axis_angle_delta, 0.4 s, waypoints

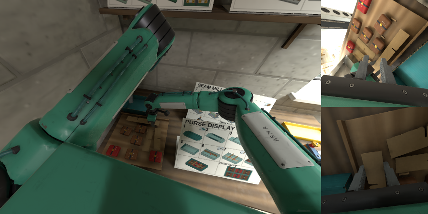R 510 190 893, 0 0 -100, -99 -12 0, 39. L 517 331 1060, -51 -27 -82, 72 38 -58, 26. Base. Head 17 49. Camera 132 25 1525, 63 19 -75, 29 -96 0

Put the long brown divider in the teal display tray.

right position: 0.8 1.7 6.9; rotation: 0.21 -0.89 0.40 23.9; gripper: 3.4
left position: 0.0 0.0 0.0
base: 0.0 0.0 0.0
head: 0.1 0.0
